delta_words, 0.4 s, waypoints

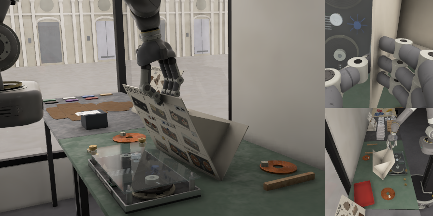R -4 182 1123, 15 98 9, 86 -18 48, 0, tips 0 -15 175, 30 7 177, 0 7 177, -30 7 177. Base. Camera 1292, -1 19 98, 100 4 0

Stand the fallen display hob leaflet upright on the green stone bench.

R left 8 up 14 near 23 tipnear 4 cw 4 tipleft 7t500517492i500491496m500492497r500491496 B500500500
